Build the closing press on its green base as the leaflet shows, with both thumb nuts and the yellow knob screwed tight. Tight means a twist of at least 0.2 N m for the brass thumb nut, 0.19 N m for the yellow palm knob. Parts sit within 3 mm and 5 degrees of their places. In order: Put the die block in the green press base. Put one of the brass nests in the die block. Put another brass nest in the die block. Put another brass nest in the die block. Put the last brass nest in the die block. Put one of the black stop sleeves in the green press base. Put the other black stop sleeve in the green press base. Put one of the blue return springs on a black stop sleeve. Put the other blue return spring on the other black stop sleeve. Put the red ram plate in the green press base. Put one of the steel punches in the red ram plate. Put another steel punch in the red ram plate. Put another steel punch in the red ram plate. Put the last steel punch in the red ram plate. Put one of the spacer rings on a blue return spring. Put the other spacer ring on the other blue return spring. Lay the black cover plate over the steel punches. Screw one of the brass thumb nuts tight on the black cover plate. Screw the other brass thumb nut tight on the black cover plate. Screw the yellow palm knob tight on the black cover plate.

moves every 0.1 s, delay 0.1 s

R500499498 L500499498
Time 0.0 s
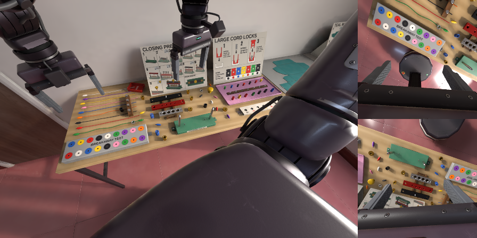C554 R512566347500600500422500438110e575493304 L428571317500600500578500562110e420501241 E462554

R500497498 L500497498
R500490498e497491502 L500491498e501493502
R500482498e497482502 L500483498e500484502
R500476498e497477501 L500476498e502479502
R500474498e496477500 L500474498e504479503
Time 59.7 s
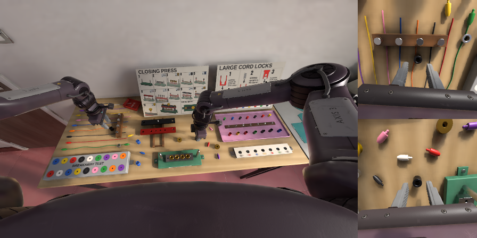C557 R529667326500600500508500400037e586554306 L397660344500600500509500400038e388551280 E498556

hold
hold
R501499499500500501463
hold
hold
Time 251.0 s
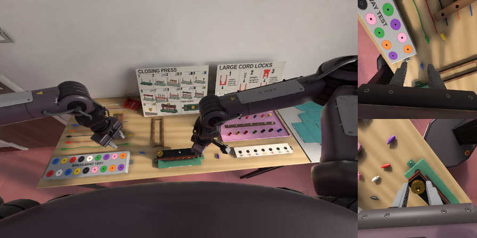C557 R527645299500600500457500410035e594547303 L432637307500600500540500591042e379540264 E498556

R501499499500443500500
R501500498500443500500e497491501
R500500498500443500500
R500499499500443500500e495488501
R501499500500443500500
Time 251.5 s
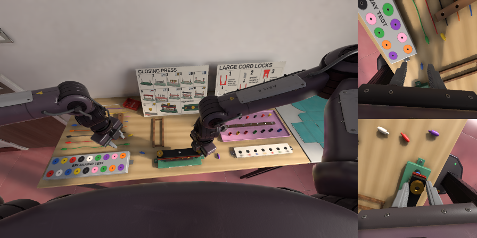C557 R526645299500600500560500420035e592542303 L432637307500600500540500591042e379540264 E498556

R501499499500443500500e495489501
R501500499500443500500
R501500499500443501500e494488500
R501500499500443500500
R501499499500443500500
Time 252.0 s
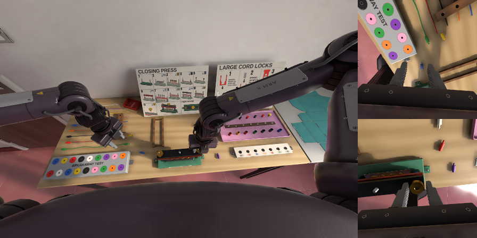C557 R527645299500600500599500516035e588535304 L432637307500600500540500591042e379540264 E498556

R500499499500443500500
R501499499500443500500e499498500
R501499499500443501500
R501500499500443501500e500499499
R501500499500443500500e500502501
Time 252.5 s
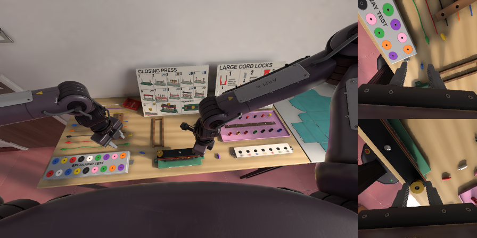C557 R527645299500600500532500595035e586532303 L432637307500600500540500591042e379540264 E498556

R501500499500443500500
R501499499500443500500e501502500
R501499499500443500500
R501500499500443500500
R501500499500443500500
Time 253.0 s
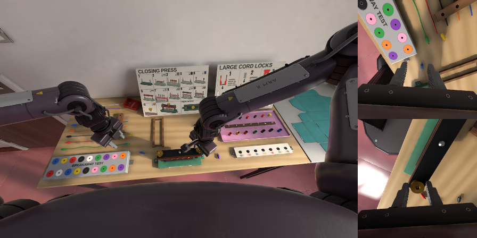C557 R526645299500600500431500573035e586532303 L432637307500600500540500591042e379540264 E498556

R501499499500447500464
R501499499500467500500
hold
R501500499500498500500
hold
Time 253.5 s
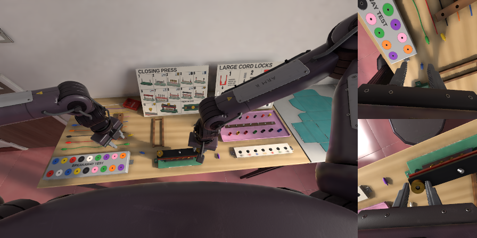C557 R526645299500600500402500519028e584528303 L432637307500600500540500591042e379540264 E498556

hold
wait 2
R502500499500525500500
R502500499500549500500
R502500499500556500500
R501500499500557500500e506511501
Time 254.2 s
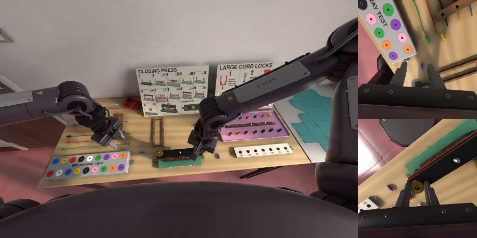C557 R527645299500600500415500552027e586530303 L433637307501600500540500591042e379540264 E498556

R501500499500557500500
R501500499500557500500
R501500499500557500500
R501500499500557500500e504510500
R501500500500557500500
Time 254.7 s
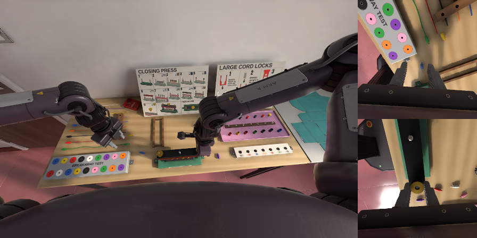C557 R527645299500600500506500600027e590537303 L432637307500600500540500591042e379540264 E498556

R501500500500557500500
R501500500500558500500
R501500500500557500500e505510499
R501500500500557500500
R502500500500557500500
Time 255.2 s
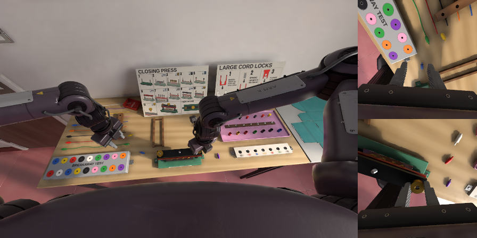C557 R526645299500600500591500541027e592543303 L432637307500600500540500591042e379540265 E498556

R502500500500557500500e503508499
R502500500500557500500
R502500500500557500500
R502500500500558500500e502509499
R502500500500557500500e499499500
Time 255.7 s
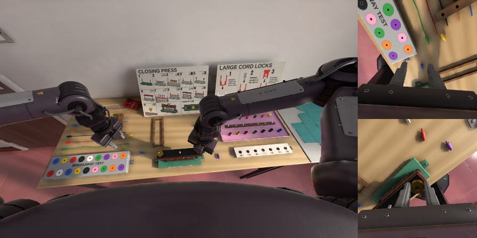C557 R527645299500600500579500439027e595548302 L433638307501600500540500591042e379540265 E498556

R502500500500557500500e497496501
R502500500500557499500
R502500500500557499500e499503500 Le501501502
R502500500500557500500e497496501
R502500499500557500500
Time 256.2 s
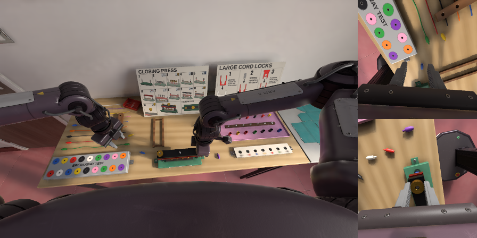C557 R526646299500600500482500402027e595549302 L432638307500600500540500591042e379540265 E498556

R502500499500557500500e500505500
R502500499500553500515
R502500499500533500508
R502500499500512500500
hold
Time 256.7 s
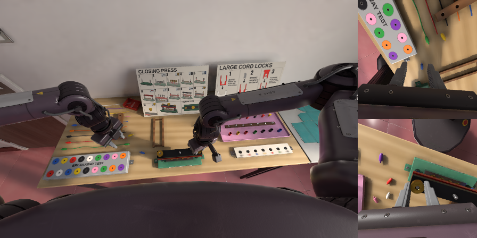C557 R526645299500600500411500455027e595551302 L432637307500600500540500591042e379540264 E498556

hold
hold
R500499499500495500500
R500499499500475500500
R500500499500454500500e496492502
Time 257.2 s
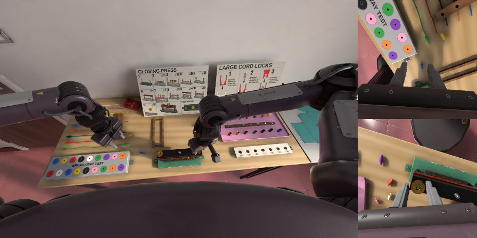C557 R527645299500600500411500455035e595551302 L432637307500600500540500591042e379540264 E498556

R501500499500445500500
R501499499500444500500e495489502
R501499499500443500500
R501500499500443500500
R501500499500443500500e496491501
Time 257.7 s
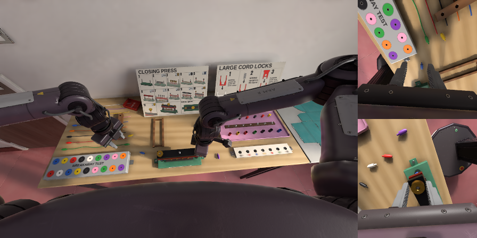C557 R527646299500600500488500401035e593546303 L432638307501600500540500591042e379540265 E498556

R500499499500443500500
R500499499500443500500
R501499498500443501500e496488500
R501500499500443501500
R501499499500442500500
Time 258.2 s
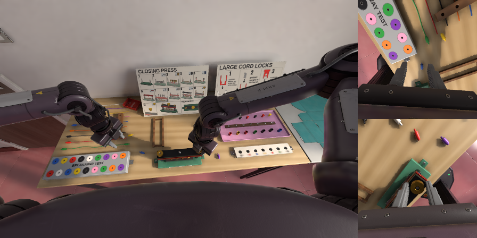C557 R527645299500600500582500443035e591540303 L432637307500600500540500591042e379540264 E498556

R501499499500443500500e493489501
R501499499500443500500
R501500499500443500500
R501500499500443501500e493488499
R500499500500443501500
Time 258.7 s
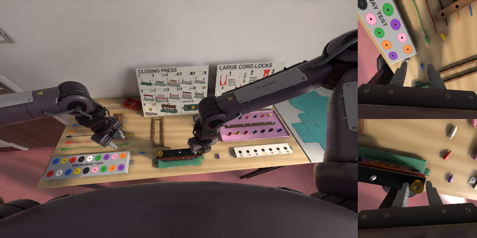C557 R527645299501600500589500546035e587535304 L432637307500600500540500591042e379540264 E498556

R501499499500443500500e499499500
R501500499500443500500
R501500499500443500500e501502501
R501499499500443500500e502502501
R501500499500443500500
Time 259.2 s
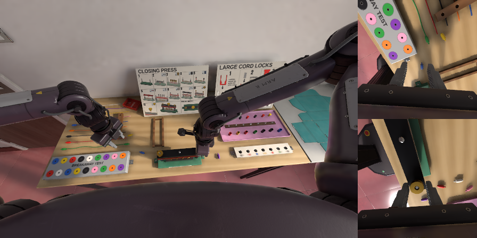C557 R526645299500600500500500600035e586532304 L432637307500600500540500591042e379540264 E498556

R501500499500443500500e501501500
R501499499500443500500
R501499499500443500500
R501499499500447500465
R501500499500467500500
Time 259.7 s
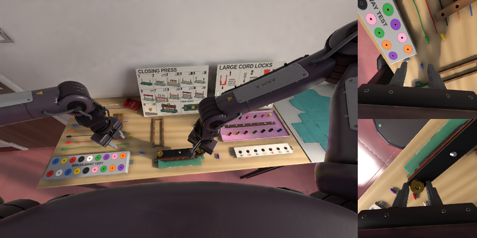C557 R527645299500600500412500547035e585530304 L432637307500600500540500591042e379540264 E498556

R501500499500489500500
hold
hold
hold
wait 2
R502500499500524500500
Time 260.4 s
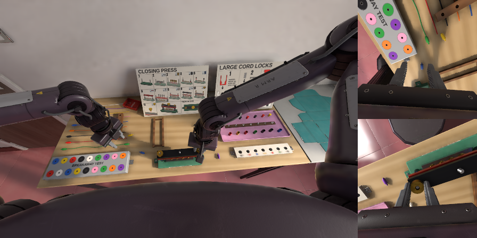C557 R527645299500600500402500520027e584529304 L432637307500600500540500591042e379540264 E498556

R502500499500548500500
R501500499500556500500
R501500499500557500500
R501500499500557500500e507510500
R501500499500557500500
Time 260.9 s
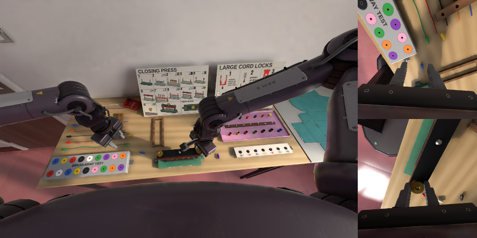C557 R526645299500600500454500589027e588535304 L432637307500600500540500591042e379540264 E498556

R501500499500557500500
R501500499500557500500
R501500500500557500500e504509500
R501500500500557500500
R501500500500557500500
